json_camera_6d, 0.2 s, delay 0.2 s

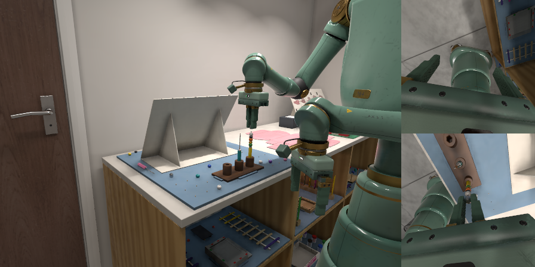R 188 -32 862, 0 98 22, -49 -19 85, 13. L 271 164 598, 0 97 23, -10 -23 97, 110. Base. Camera 1142, 0 -97 -23
{"right": {"position": [0.188, -0.032, 0.862], "rotation": [-0.869, 0.108, -0.482, -0.494, -0.193, 0.848], "gripper": 0.013}, "left": {"position": [0.271, 0.164, 0.598], "rotation": [-0.995, 0.020, -0.093, -0.095, -0.225, 0.970], "gripper": 0.110}, "base": [0.000, 0.000, 0.000]}

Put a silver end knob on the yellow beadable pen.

{"right": {"position": [0.188, -0.027, 0.863], "rotation": [-0.869, 0.107, -0.482, -0.494, -0.194, 0.848], "gripper": 0.010}, "left": {"position": [0.271, 0.164, 0.598], "rotation": [-0.995, 0.020, -0.093, -0.095, -0.225, 0.970], "gripper": 0.110}, "base": [0.000, 0.000, 0.000]}
